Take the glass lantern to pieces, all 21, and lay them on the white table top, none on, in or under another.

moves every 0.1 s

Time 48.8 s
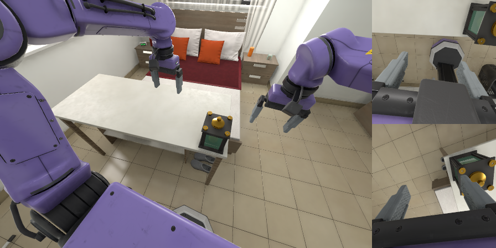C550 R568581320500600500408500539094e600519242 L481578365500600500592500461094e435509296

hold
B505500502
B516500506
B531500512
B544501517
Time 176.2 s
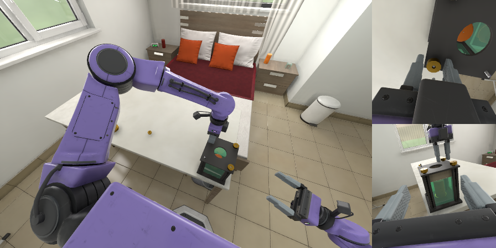C550 R580624283422497563563500578094e615592172 L532628336500600500452500412038e456538325

L500500499500571500500
L500500499500571500500
L500500500500571500500
L500500500500572499500
L500500500500572499500
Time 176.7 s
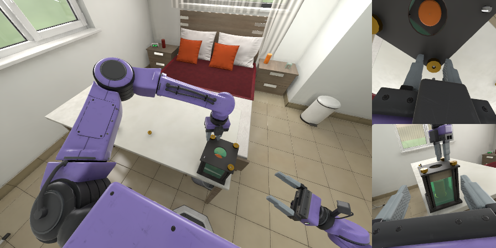C550 R580624283422497563563500578094e615592172 L532628336500600500400500505038e452547330

L499500500500572500500
L500500500500562500500
L500500501500539500500
hold
hold
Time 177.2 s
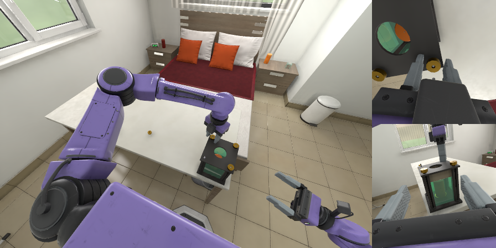C550 R580624283422497563563500578094e615592172 L531628336500600500433500574038e450553332

L500500499
hold
hold
hold
L500500500500500500497
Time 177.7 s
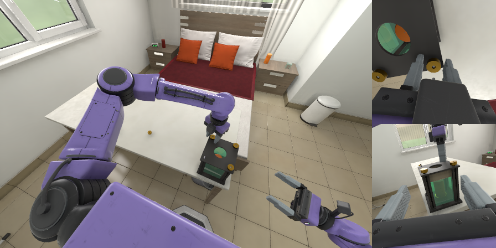C550 R580624283422497563563500578094e615592172 L531628336500600500434500575037e450553332

L500500500500500500497
L500500500500500500497
hold
L500500500500500500497
hold
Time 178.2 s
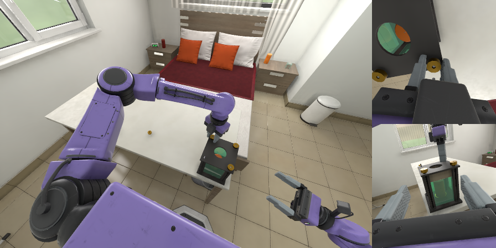C550 R580624283422497563563500578094e615592172 L531628336500600500434500575029e450553332

L499500500500500500497
hold
L500500500500500500497
L500499500
L500499500500500500497
hold
L500499500500500500497
L500499500500500500497
L500499500500500500497
L500499500500500500497
L500499500500500500497
L500499500500500500497
L500499500500500500497
L500499500500500500497
L500499500500500500497
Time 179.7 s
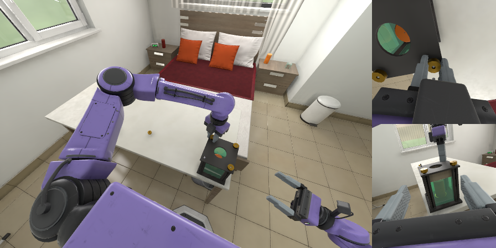C550 R580624283422497563563500578094e615592172 L531628336500600500434500575023e450553332

L500499500500491500497
L500499500500470500497
L500499500500449500497
L500499500500437500500
L500499500500434500500
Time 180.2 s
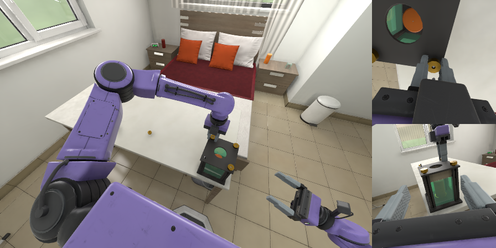C550 R580624283422497563563500578094e615592172 L532628336500600499405500532023e452547330

L500499500500434500500
L500499500500434500500
L500499500500433501500
L500499500500433501500
L500499500500433501500
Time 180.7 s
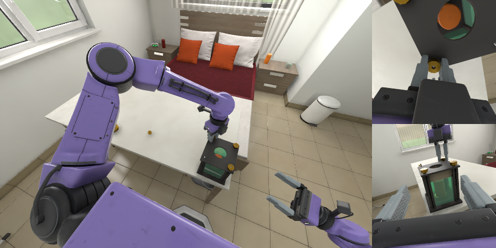C550 R580624283422497563563500578094e615592172 L532628336501600499425500434023e457535323

L500499500500434501500
L500499499500434501500
L500499500500433501500
L500499500500433500500
L500499500500433500500
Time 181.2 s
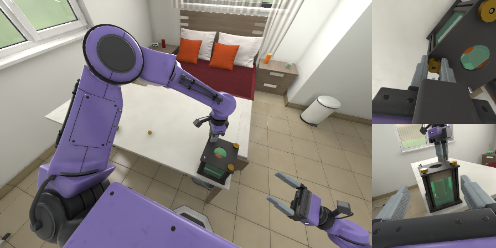C550 R580624283422497563563500578094e615592172 L532628336500600500519500402023e466525313

L500499500500442500500
L500499500500464501500
hold
hold
L500499500501499500500
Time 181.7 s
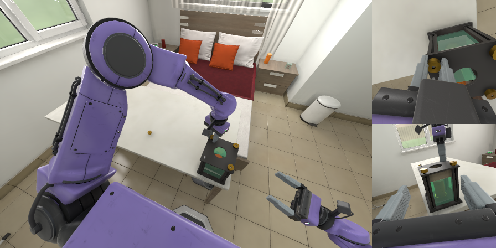C550 R580624283422497563563500578094e615592172 L532628336500600500566500425023e471522307

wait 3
L500498500500500500500
L500497500
hold
hold
L500500500500500500515
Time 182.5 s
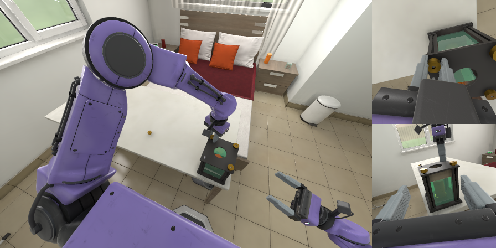C550 R580624283422497563563500578094e615592172 L531628336500600500567500425023e471521307

hold
L499500499
hold
hold
hold
L500500500500513500500
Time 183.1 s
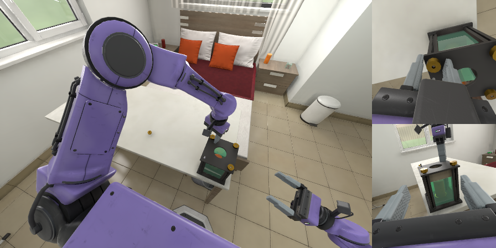C550 R580624283422497563563500578094e615592172 L531628336500600500567500425038e472521307

L500500500500537500500
L500500500500558500500
L500500501500569500500
L499500501500571500500
L500500500500571500500
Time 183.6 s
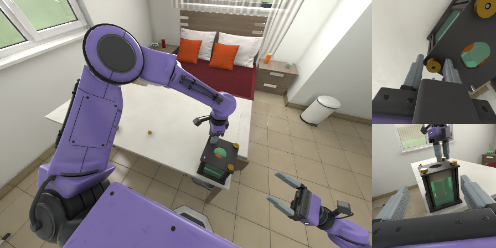C550 R580624283422497563563500578094e615592172 L532628336500600500491500400038e465526315

L500500500500571500500
L500500500500571500500
L500500500500571500500
L500500500500571500500
L500500500500572500500
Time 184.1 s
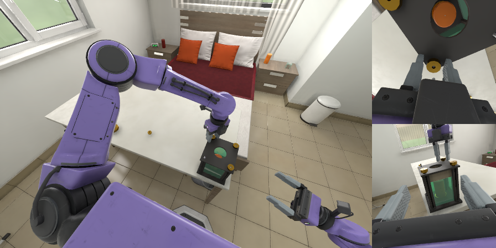C550 R580624283422497563563500578094e615592172 L532628336500600500406500465038e457536324

L500501500500572499500
L499501500500571499500
L499500499500571500500
L500500500500558500500
L501500500500534500500
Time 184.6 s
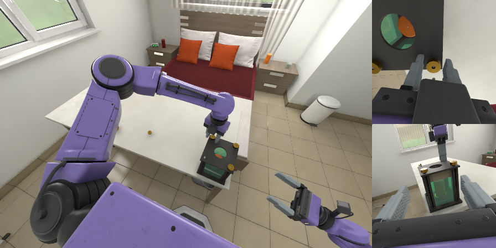C550 R580624283422497563563500578094e615592172 L531628336500600500425500566038e453545329

L500500500
hold
L500500499500500500500
hold
hold
hold
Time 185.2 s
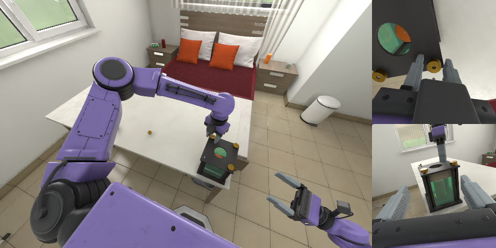C550 R580624283422497563563500578094e615592172 L531628336500600500433500575038e452546329

L500500500500500500497
L500500500500500500497
L500499500500500500497
hold
L500500500500500500497
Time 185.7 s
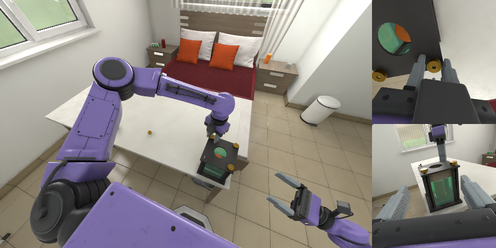C550 R580624283422497563563500578094e615592172 L531628336500600500433500575033e452546329

hold
L499500500500500500497
hold
L499500500500500500497
L500500500
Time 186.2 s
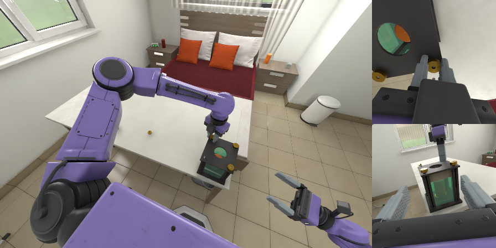C550 R580624283422497563563500578094e615592172 L531628336500600500433500575024e452546329

L500500500500500500497
hold
L500500500500500500497
L500500500500500500497
L500500500500500500497
L500500500500500500497
L500500500500500500497
L500500500500500500497
L500500500500500500497
L500500500500500500497
L500500500500500500497
L500500500500487500497
L500500500500465500497
L501500500500446500500
L501500500500437500500
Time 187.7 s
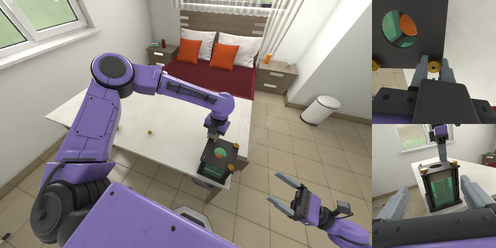C550 R580624283422497563563500578094e615592172 L531628336500600500412500547023e454542328

L501500500500434500500
L501500500500433500500
L500500500500433500500
L500500500500433500500
L500500500500434501500
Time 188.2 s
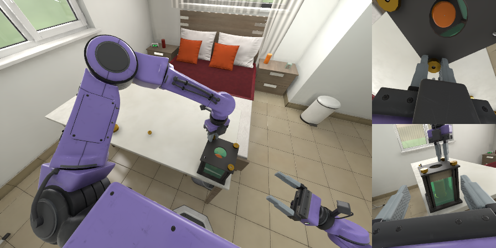C550 R580624283422496563563500578094e615592172 L532628336501600500415500447023e460531320

L500500500500434501500
L500500500500434501500
L500500500500433501500
L500500500500433501500
L500500500500433500500
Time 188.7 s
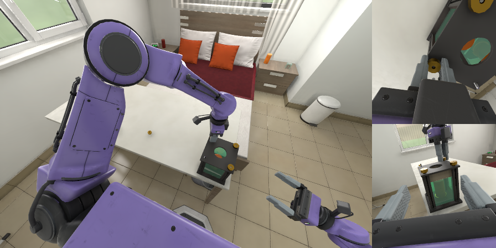C550 R580624283422497563563500578094e615592172 L532628336500600500503500400023e470522309

L500500500500434500500
L500500500500446500500
L500500500500468501500
hold
hold
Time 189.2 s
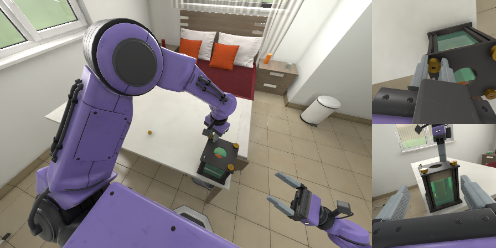C550 R580624283422497563563500578094e615592172 L532628336500600500567500426023e477520301

hold
L500499500500500500500
L500498501
hold
hold
L500500500500500500515
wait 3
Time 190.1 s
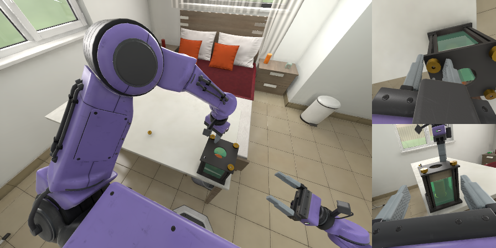C550 R580624283422496563563500578094e615592172 L532628336500600500567500426038e477520301

hold
L499500499500511500500
L499500499500535500500
L499500500500556500500
L500500501500568500500
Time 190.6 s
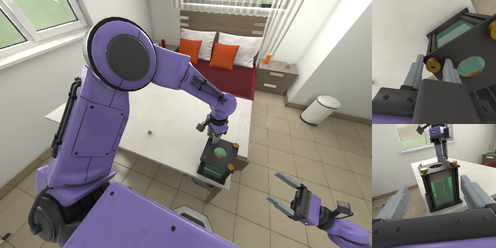C550 R580624283422496563563500578094e615592173 L531628336500600500527500404038e474521305

L500500501500571500500
L500500500500571500500
L500500500500571500500
L500500500500571500500
L500500500500571500500
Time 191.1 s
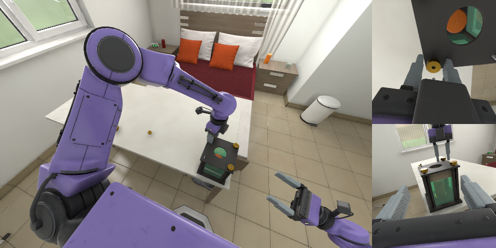C550 R580624283422497563563500578094e615592172 L532628336499600500433499426038e464527316

L499500500500571500500
L499500500500571500500
L500500500500571499500
L500500500500572499500
L500500500500572500500
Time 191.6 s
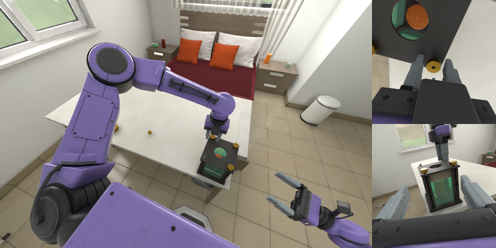C550 R580624283422497563563500578094e615592172 L531628336500600500408500539038e457537324

L500500500500560500500
L501500500500536500500
hold
L500500500
hold
L499500500500500500500
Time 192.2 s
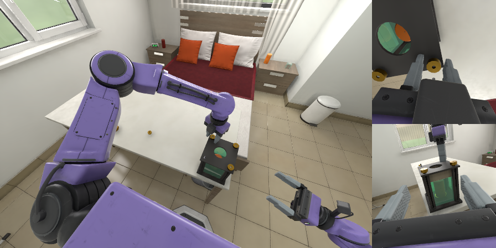C550 R580624283422496563563500578094e615592172 L531628336500600500433500574038e454542327

hold
hold
L500500500500500500497
L500500500500500500497
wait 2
L500500500500500500497
hold
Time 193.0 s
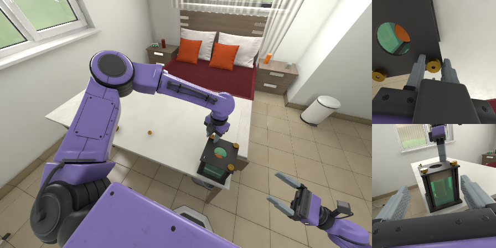C550 R580624283422497563563500578094e615592172 L531628336500600500433500574032e454542327

L500500500500500500497
hold
L500500500500500500497
hold
L500499500500500500497
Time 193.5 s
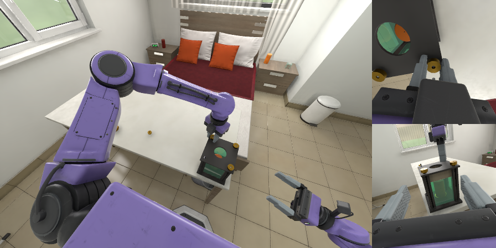C550 R580624283422497563563500578094e615592172 L531628336500600500433500574026e454542327

hold
L500499500500500500497
hold
L500499500500500500497
L500499500500500500497
L500499500500500500497
L500499500500500500497
L500499500500500500497
L500499500500500500497
L500499500500500500497
L500499500500500500497
L500499500500500500497
L500500500500489500497
L500500500500467500497
L500500500500447500497
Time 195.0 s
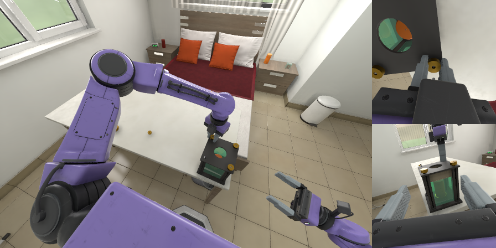C550 R580624283422497563563500578094e615592172 L532628336500600500423500564023e455540326

L500499500500437500500
L499499500500434500500
L499499500500434500500
L499499500500433501500
L500499500500433501500
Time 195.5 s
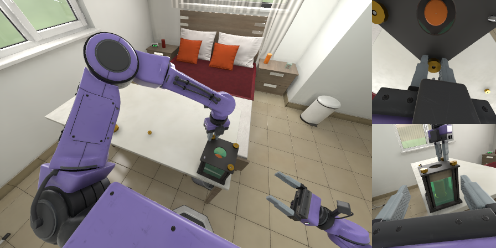C550 R580624283422496563563500578094e615592172 L531628336500600500405500468023e462529318

L500499499500433501500
L500499499500434501500
L500499499500434501500
L500499499500434501500
L500499499500433501500
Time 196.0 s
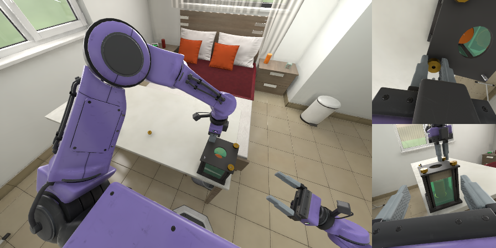C550 R580624283422497563563500578094e615592172 L532628336500600499481499402023e471522307

L500499499500433501500
L500499499500434501500
L500499500501444500500
L500499500501466500500
hold
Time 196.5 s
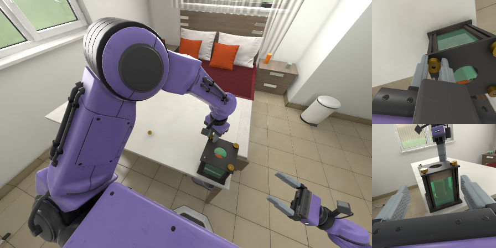C550 R580624283422496563563500578094e615592172 L531628336500600500565500424023e480519297

L500499500500497500500
hold
hold
hold
L500498500
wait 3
L500497499
hold
L500500500
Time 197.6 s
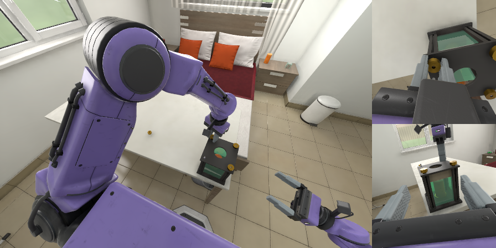C550 R580624283422497563563500578094e615592172 L531628336500600500567500426023e480519297

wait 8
L500500499
hold
hold
hold
hold
hold
L501500500
hold
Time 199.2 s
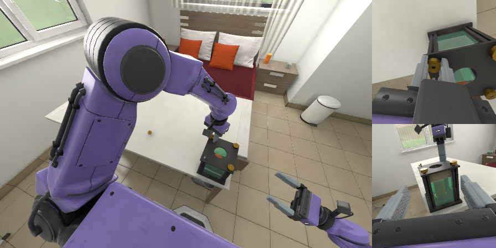C550 R580624283422497563563500578094e615592172 L532628336500600500567500426023e480519297

hold
hold
L500500500500500500515
hold
hold
hold
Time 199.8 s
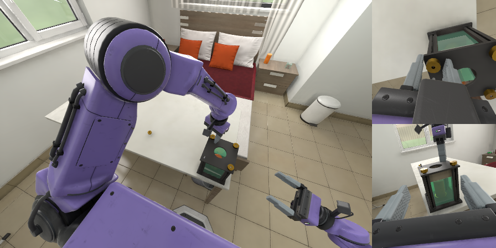C550 R580624283422497563563500578094e615592172 L532628336500600500567500426038e480519297

hold
hold
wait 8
Le494501507
Le483504520
Le474508531
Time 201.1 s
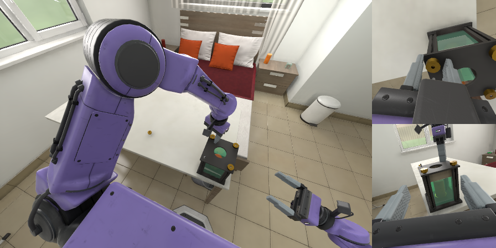C550 R580624283422496563563500578094e615592173 L531628336500600500567500426038e478519300

Le469512536
Le468517538
L500500500e468523538
Le468528537
Le470533535
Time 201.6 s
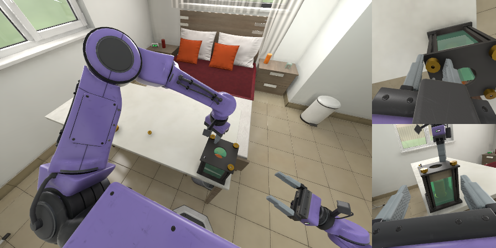C550 R580624283422497563563500578094e615592172 L532628336500600500567500426038e464528316

Le472537532
Le475540529
Le480535522
hold
L500500500
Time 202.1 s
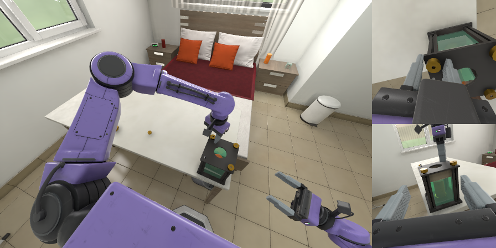C550 R580624283422497563563500578094e615592172 L532628336500600500567500426038e454542328

hold
hold
hold
L499500500500506500500
L499500500500527500500
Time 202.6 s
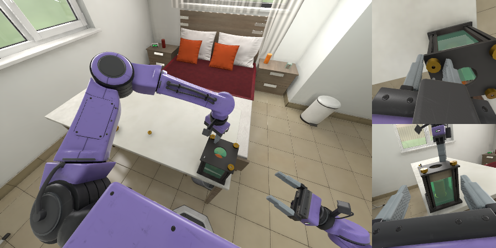C550 R580624283422497563563500578094e615592172 L531628336500600500563500423038e453543328

L500500500500550500500
L500500500500566500500
L500500501500571500500
L500500501500571500500
L500500500500571500500
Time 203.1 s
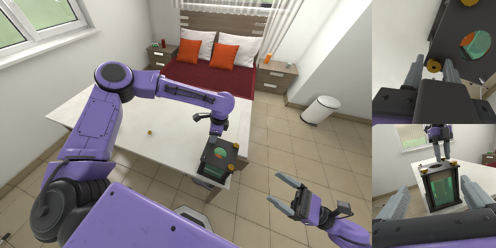C550 R580624283422497563563500578094e615592172 L532628336500600500468500405038e451549331

L500500499500571500500
L499500499500572500500
L499500500500572500500
L499500500500572500500
L500500501500571500500
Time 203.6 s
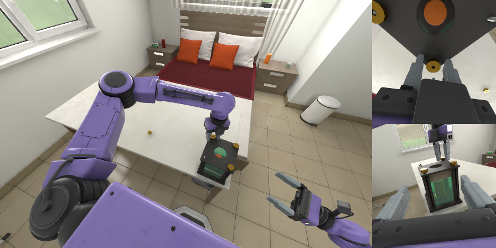C550 R580624283422497563563500578094e615592172 L531627336499600500401499489038e449557333

L501500500500571500500
L501500500500571499500
L500500500500566499500
L499500500500544500500
L499500500500521500500
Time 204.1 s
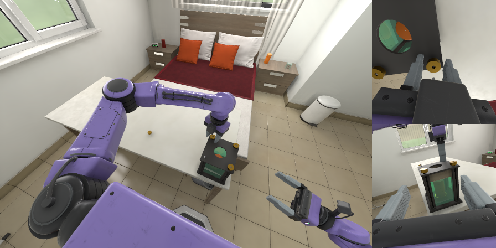C550 R580624283422497563563500578094e615592172 L531628336500600500431500573038e448563334

hold
hold
hold
L500500500500500500497
hold
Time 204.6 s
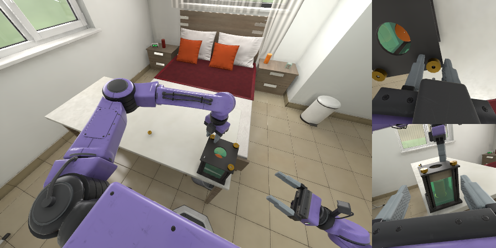C550 R580624283422497563563500578094e615592172 L531628336500600500433500574035e448563334

L500500500500500500497
hold
L500500500500500500497
hold
L500500500500500500497
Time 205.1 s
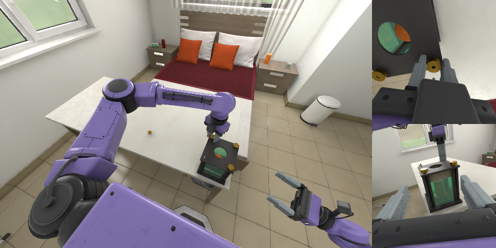C550 R580624283422497563563500578094e615592172 L531628336500600500433500574026e448563334

hold
L500500500500500500497
hold
L499500500500500500497
hold
L499500500500500500497
L500500500500500500497
L500500500500500500497
L500500500500500500497
L500500500500500500497
L500500500500500500497
L499500500500500500497
L499500500500500500497
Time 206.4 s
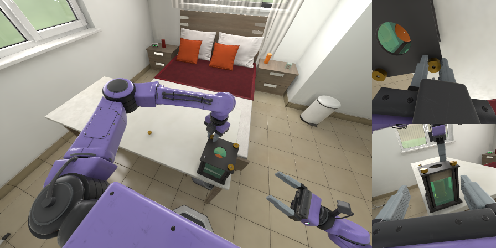C550 R580624283422496563563500578094e615592172 L531628336500600500433500574023e448563334

L499500500500500500497
L499500500500494500497
L500500500500474500497
L499500499500453500497
L500500499500439500497
L500500499500434500500
